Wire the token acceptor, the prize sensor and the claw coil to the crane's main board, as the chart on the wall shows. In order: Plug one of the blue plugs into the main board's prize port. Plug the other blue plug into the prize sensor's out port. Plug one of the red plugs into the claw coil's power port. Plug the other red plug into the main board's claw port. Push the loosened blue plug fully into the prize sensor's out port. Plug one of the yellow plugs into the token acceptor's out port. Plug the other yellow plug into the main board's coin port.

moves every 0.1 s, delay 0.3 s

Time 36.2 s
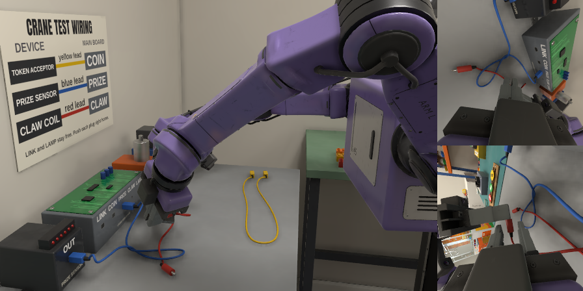C516 R478591430510552415466582546032e528555539 L469591426467582547452443566004e544501358

hold
hold
L500500500500500500522
hold
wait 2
L503493496
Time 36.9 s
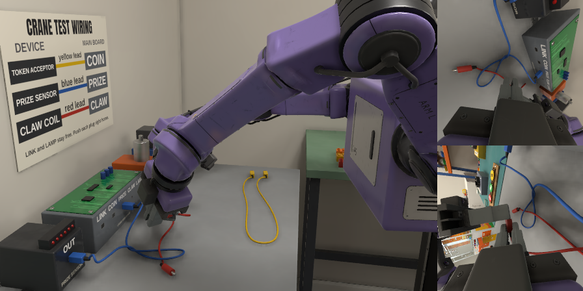C516 R478591430510552415466582546011e528555539 L469591426467582547451443566018e544501358

L508482489499501500500
R500500510505502500500e503493508 L513475482494508502500
R500501528513506500500e507478519 L517477478486519504500
R500501549522511501500e511460527 L518487478478529505500
R499502565529515501500e517447531 L515495480475535505500
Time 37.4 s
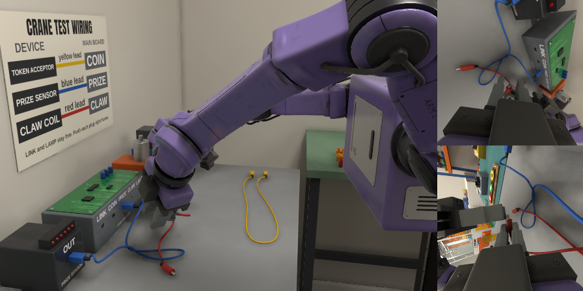C516 R477592430510552415466582546011e528555539 L471588424467582546452443567026e546500357

R499502574532518502500e521441528 L513502483474538504500
R498502578533520503500e525441524 L512504483475539502500
R498501578532521505500e526446519 L512506483477540500500
R498500578531522506500e527451514 L512505483478540499500
R498499579530523508500e527456511 L512505484480541497500
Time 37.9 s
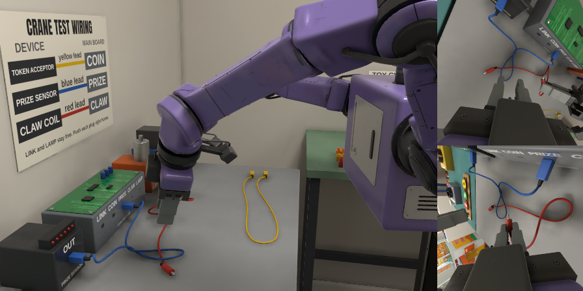C516 R477592449497575434475564573011e533539549 L477584417477591533486463592026e552498354

R498498580530524510500e527459507 L512505484481541495500
R496501578528523511500e524467505 L511503486483538494500
R493507576525521512500e518477503 L509503488486532494500
R489516564519516510500e509489501 L506502491491522495500
R486523547512510507500e500501501 L503502495495512497500
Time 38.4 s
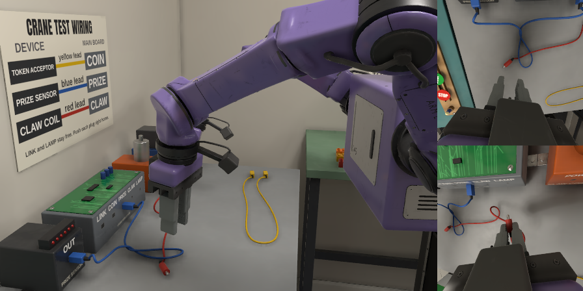C516 R476592486470594481502520598011e545519556 L483586409494599510548494587026e548500355

R487523528506505503500
R492516513
L500500500500500500500
hold
hold
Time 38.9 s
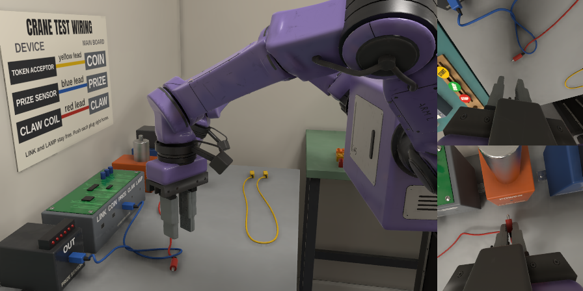C516 R471598507459591507518501598011e549515558 L485587406500600500569500572026e545501357

hold
L500500500
R498500502
R494499507
R491499509
R489500509
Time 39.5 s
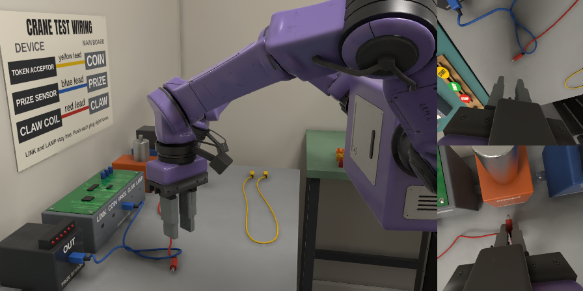C516 R471600508459591508519500598011e548515557 L485587406500600500569500572026e545501357

R489500506
R490500503
R492499502
R493500501
R493500502
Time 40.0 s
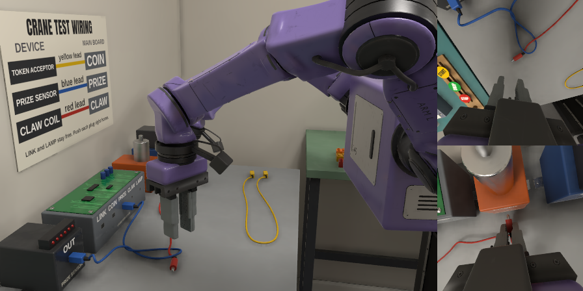C516 R467600511459591508519500598011e548517558 L485587406500600500569500572026e545501357

R492500502
R492500502
hold
hold
hold
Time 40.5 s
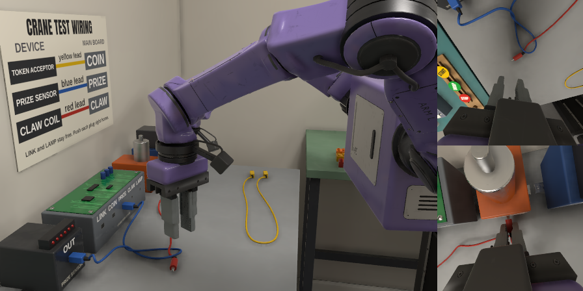C516 R465600512459591508519500598011e546517557 L485587406500600500569500572026e545501357

R493500502
R492500502
R491500502
R490500502
hold
R495500501
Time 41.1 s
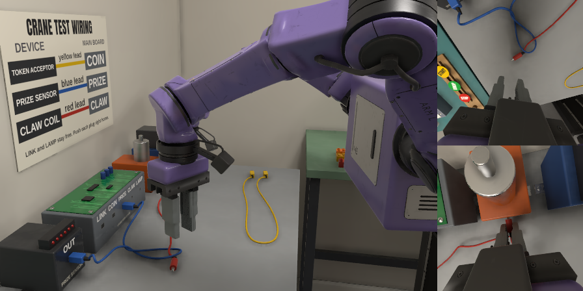C516 R464600512460591508519500598011e546517556 L485587406500600500569500572026e545501357

R498500501e501502503
R501500500e503501504
R502500500
hold
hold
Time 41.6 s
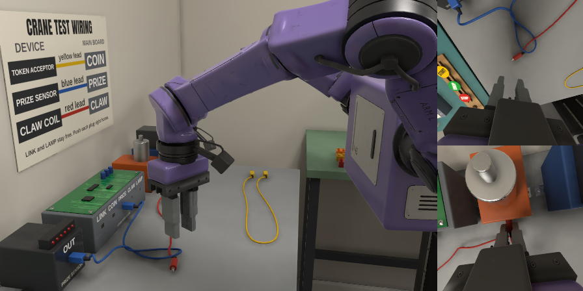C516 R463600512460591508519500598011e545518556 L485587406500600500569500572026e545501357

hold
R501500499500500500521 L500502500500488500500
R502497499 L499505501500475500500
R506484497 L499507501500462500500
R510470493498498499500 L498508502500457501500e500489519
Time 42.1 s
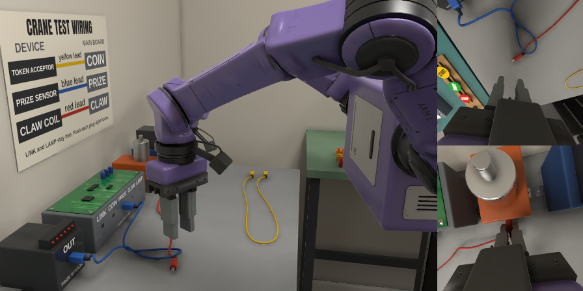C516 R463600512458591508519500598011e546518557 L485587406500600500569500572026e545501357

R519464477490494498500 L498509502500454501500e500489520
R527468458482489496500 L498509502500453501500e499490521
R533475443475486496500 L498509501500453500500
R534480436472484496500e510516520 L497509502500453500500
R535484433471483497500e507521519 L497509502500453500500
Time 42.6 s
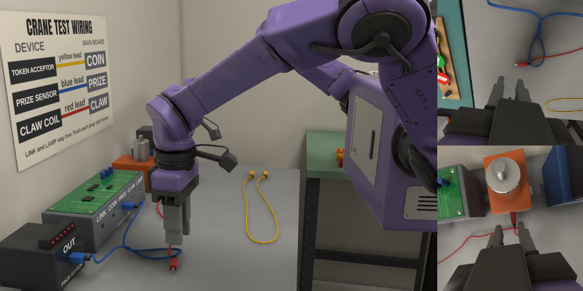C516 R467591507459591501515506599032e549515558 L484590406500600500519500598026e545497363

R535484433470483498500e504525517 L497509502500453500500
R536483433469484499500e502525514 L498509502500453501500
R535482435469485500500e499526511 L498509501500453501500
R531484443473487501500e497525508 L498509501500453501500
R525487455477489502500 L497510501500453500500
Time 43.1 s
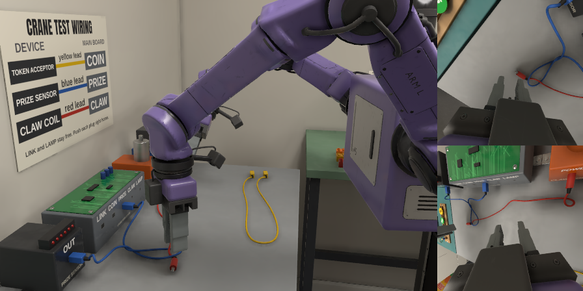C516 R482583481469585457494543590032e554521566 L483594407501600500451500587026e544493374

R516492472 L497510502500454500500
R507496486492497501500 L497509502500455500500
L498508502500460500500
R501500499 L499506501500466500500
L499504501500479500500
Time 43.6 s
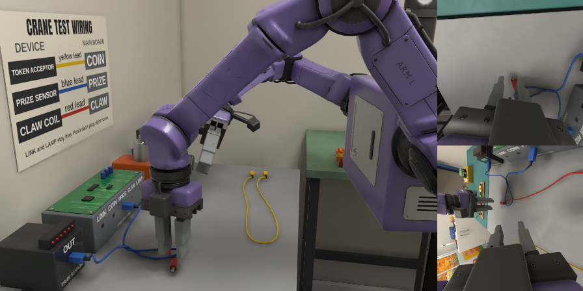C516 R493577461477566429481569570032e553530569 L482598408500600500409500541026e544491386

hold
hold
hold
L500511499e494504497
L499521499500502501500
